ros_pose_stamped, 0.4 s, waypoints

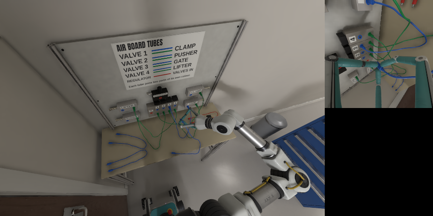R 572 -249 183, 62 49 -61, -79 36 -50, 10, tips 0 -9 167, 10 6 166, -12 5 166. Base. Head -16 53. Camera 216 -31 865, 57 -16 -80, -28 -96 0
pose: {position: {x: 0.5721, y: -0.2491, z: 0.1833}, orientation: {x: -0.565, y: 0.699, z: -0.003, w: 0.439}}
gripper: {position: 0.0096}
thumb: {thumb_x: 0.0000, thumb_y: -0.0094, thumb_z: 0.1667}
index: {index_x: 0.0098, index_y: 0.0057, index_z: 0.1659}
middle: {middle_x: -0.0119, middle_y: 0.0050, middle_z: 0.1664}
base: {forward: 0.0000, left: 0.0000, turn_left: 0.000}
head: {pan: -0.287, tilt: 0.930}

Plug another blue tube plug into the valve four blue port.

pose: {position: {x: 0.6410, y: -0.2619, z: 0.1663}, orientation: {x: -0.459, y: 0.743, z: -0.025, w: 0.486}}
gripper: {position: 0.0000}
thumb: {thumb_x: 0.0000, thumb_y: -0.0089, thumb_z: 0.1662}
index: {index_x: -0.0002, index_y: 0.0047, index_z: 0.1619}
middle: {middle_x: 0.0009, middle_y: 0.0025, middle_z: 0.1586}
base: {forward: 0.0000, left: -0.0001, turn_left: 0.000}
head: {pan: -0.288, tilt: 0.931}
